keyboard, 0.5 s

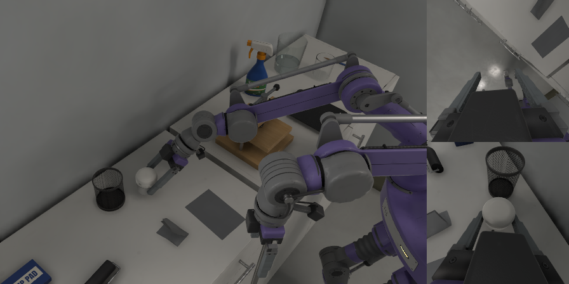R -116 906 735, -63 73 -26, -38 0 92, 61. L 154 737 425, 0 100 0, -9 0 100, 80. Camera 952, 6 70 71, 100 -8 0

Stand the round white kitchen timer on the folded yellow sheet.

R> d63 r40 s71 x12
